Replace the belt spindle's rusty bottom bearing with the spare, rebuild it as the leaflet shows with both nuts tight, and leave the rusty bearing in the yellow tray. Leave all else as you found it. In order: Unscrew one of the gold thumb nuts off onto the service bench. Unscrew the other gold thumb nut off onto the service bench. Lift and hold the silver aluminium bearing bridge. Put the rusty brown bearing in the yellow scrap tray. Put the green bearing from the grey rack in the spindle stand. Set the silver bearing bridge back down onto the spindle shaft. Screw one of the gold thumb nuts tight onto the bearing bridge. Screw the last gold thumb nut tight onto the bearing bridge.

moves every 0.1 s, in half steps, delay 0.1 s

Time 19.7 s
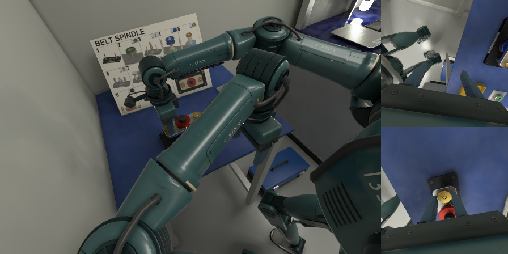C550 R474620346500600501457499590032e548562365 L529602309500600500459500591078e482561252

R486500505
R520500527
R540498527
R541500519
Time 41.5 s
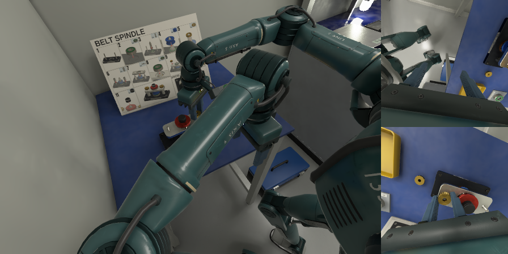C550 R499619358500600500455500411029e568565386 L530602309500600500459500591078e482561252

R498498500502434500500
hold
hold
hold
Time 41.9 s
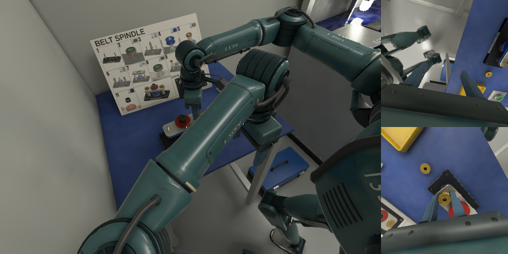C550 R499618358501600500493500400029e567566386 L529602309500600500459500591078e482561252

R500492500500514502500
R498482502500534502500
R491474511498560500500
R482470527498582500500
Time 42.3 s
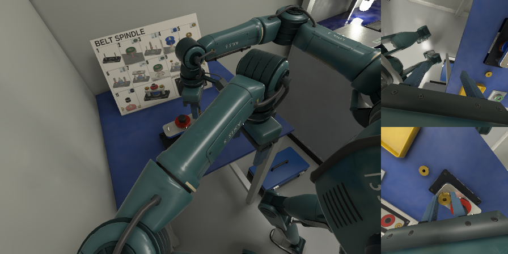C550 R499616358500600500475500403029e568565386 L530602309500600500459500591078e482561252

R467478548500598500500
R458492563500604500500
R458514565500604500500e479498483
R462536560500606500500
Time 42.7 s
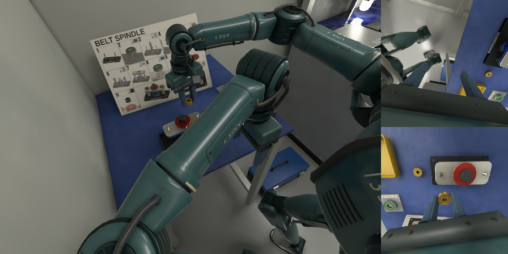C550 R491613369500600499416500446029e565563384 L529602309500600500459500591078e482561252

R469558546500608500500
R480578533500606500500
R487578521500606502500
R491566513500606502500
